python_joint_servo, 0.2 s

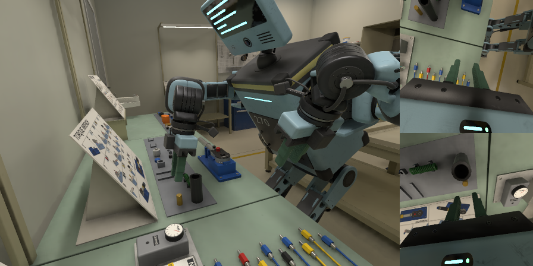R joints 126 -11 -90 67 -100 88 -104, 534 141 99, 23 1 -97, -5 100 0, 27. L joints 113 97 -63 135 124 -83 -49, 315 319 174, 0 -46 -89, -100 0 0, 30. Torso joints 328. Base. Camera 631 651 368, -31 -91 -28, -94 34 -6
right.servo_j([2.193, -0.200, -1.565, 1.172, -1.739, 1.534, -1.819])
right.gripper.move(0.027)
left.servo_j([1.965, 1.696, -1.101, 2.362, 2.167, -1.446, -0.860])
left.gripper.move(0.030)
torso.move(0.328)
base.move(0.000, 0.000, 0.000)

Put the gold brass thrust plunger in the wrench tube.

right.servo_j([2.185, -0.200, -1.571, 1.171, -1.745, 1.526, -1.820])
